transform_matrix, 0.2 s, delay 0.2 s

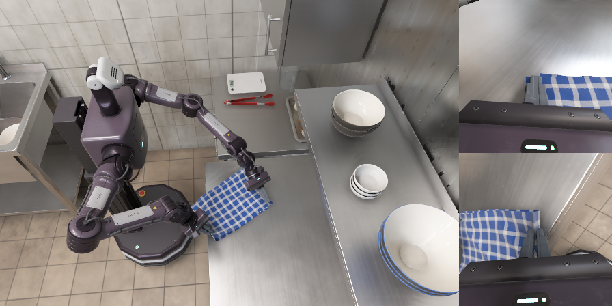R 399 -381 886, 51 -5 -86, -74 -53 -41, 4. L 668 -247 868, 40 -75 -53, -88 -47 0, 0. Camera 463 -913 2172, 3 59 -81, 100 -8 -2
right matrix: 0.434 -0.740 0.514 0.399 -0.845 -0.533 -0.054 -0.381 0.313 -0.411 -0.856 0.886; gripper: 0.004
left matrix: 0.249 -0.884 0.395 0.668 -0.464 -0.467 -0.752 -0.247 0.850 0.004 -0.527 0.868; gripper: 0.000

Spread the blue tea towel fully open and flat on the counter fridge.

right matrix: 0.436 -0.742 0.510 0.410 -0.844 -0.533 -0.054 -0.376 0.312 -0.407 -0.858 0.924; gripper: 0.000
left matrix: 0.261 -0.884 0.389 0.667 -0.478 -0.468 -0.743 -0.245 0.838 0.008 -0.545 0.857
